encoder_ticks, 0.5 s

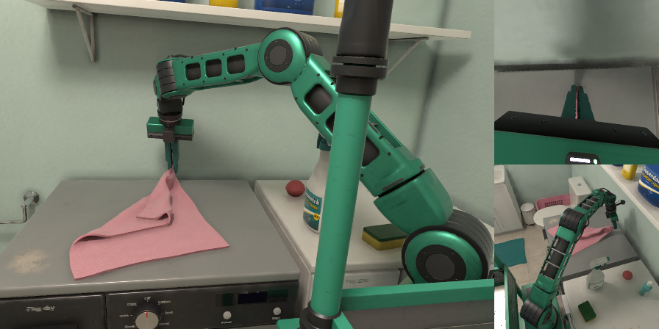R joints -41 43 5 66 34 54 25, 903 394 915, 32 -5 -95, -18 -98 0, 5. Camera -219 408 1266, 94 -21 -28, -20 -98 7
1578,2542,2105,2795,2436,2666,2327,5

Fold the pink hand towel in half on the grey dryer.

1604,2625,2095,2666,2422,2765,2337,3
